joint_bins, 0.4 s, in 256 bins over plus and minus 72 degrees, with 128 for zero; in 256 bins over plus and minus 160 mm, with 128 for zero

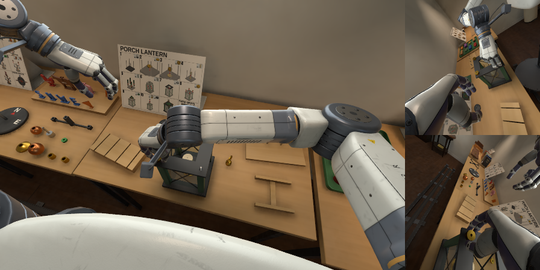R joints 73 1 -90 109 52 -65 39, 330 203 985, 0 -1 -100, 29 96 -1, 18, tips 14 30 124, 24 64 126, 6 62 125, -9 40 59, -21 40 54. L joints 79 88 -70 103 124 -80 -61, 426 393 1107, 0 0 -100, -25 97 0, 44, tips 15 -17 124, 24 -77 125, 6 -76 125, -10 -40 66, -21 -39 59. Torso joints 754. Base. Head 14 55. Camera 120 16 1454, 56 14 -82, 24 -97 0

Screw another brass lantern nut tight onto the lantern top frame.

117 108 128 125 98 69 203 10 127 123 130 129 131 129 128 129 128 128 128 128 128 129 128 128 128 128 128 128 128 128 116 128 128 128 128 128 128 128 128 128 128 128 128 128 128 128 128 128 128 128 128 128
